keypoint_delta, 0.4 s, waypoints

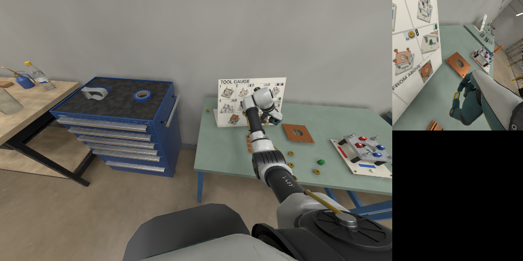R 408 541 528, 0 100 0, 100 0 6, 10, tips 18 29 106, 18 63 108, 6 45 67, -10 41 59, -22 40 54. Base. Head -12 48. Camera 1502, 0 75 66, 100 0 0

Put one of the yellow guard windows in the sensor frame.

R496498498505500501496500501t500501499i500497499m500500500r500500500l501500500 B506479475
